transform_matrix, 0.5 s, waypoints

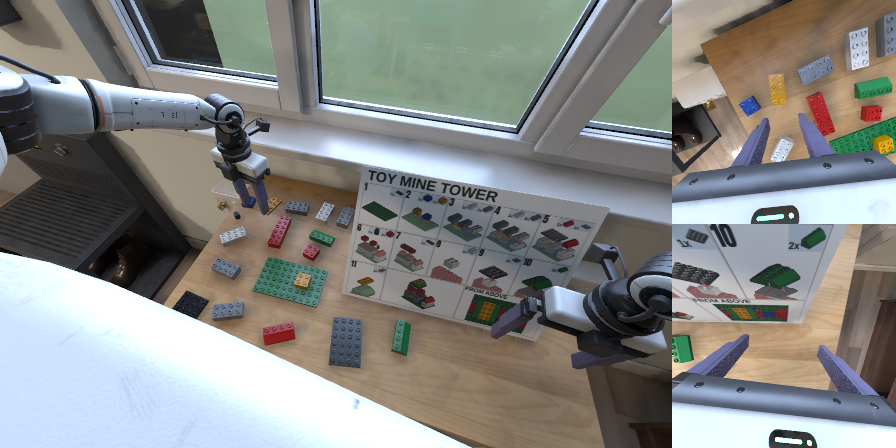R 398 -271 67, 0 0 -100, 0 -100 0, 128. L 506 411 63, -1 -1 -100, -13 -99 1, 54. Base. Head 22 52. Camera 139 28 599, 57 23 -79, 38 -93 0
right matrix: 1.000 0.001 0.001 0.398 0.001 -1.000 0.002 -0.271 0.001 -0.002 -1.000 0.067; gripper: 0.128
left matrix: 0.991 -0.133 -0.008 0.506 -0.133 -0.991 -0.011 0.411 -0.007 0.012 -1.000 0.063; gripper: 0.054
base: 0.000 0.000 0.000
head: 0.385 0.909

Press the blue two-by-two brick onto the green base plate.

right matrix: 1.000 0.000 0.001 0.398 0.000 -1.000 0.002 -0.271 0.001 -0.002 -1.000 0.067
left matrix: 0.966 0.258 -0.002 0.550 0.258 -0.966 0.002 0.475 -0.002 -0.002 -1.000 0.048
base: -0.001 0.000 0.000
head: 0.376 0.904
